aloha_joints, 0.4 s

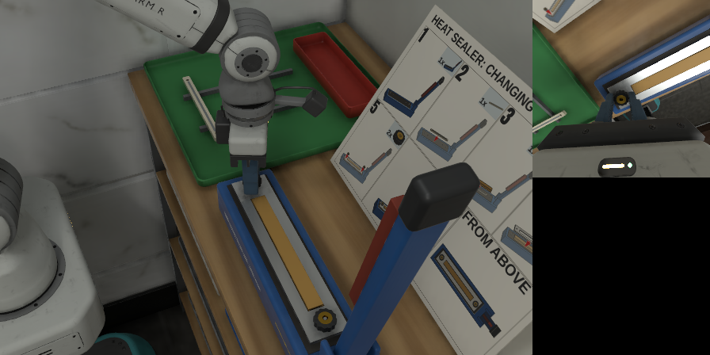R joints 17 4 124 0 53 -168, 424 -111 90, 0 0 -100, -49 -87 0, 27. Torso joints 380. Base. Camera 157 -687 717, 32 63 -70, 89 -46 -1
[0.298, 0.065, 2.157, 0.003, 0.923, -2.931, 0.24, 0.380, 0.000, 0.000, 0.000]

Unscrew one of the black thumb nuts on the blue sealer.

[0.298, 0.064, 2.156, 0.003, 0.923, -2.875, 0.38, 0.380, 0.000, 0.000, 0.000]
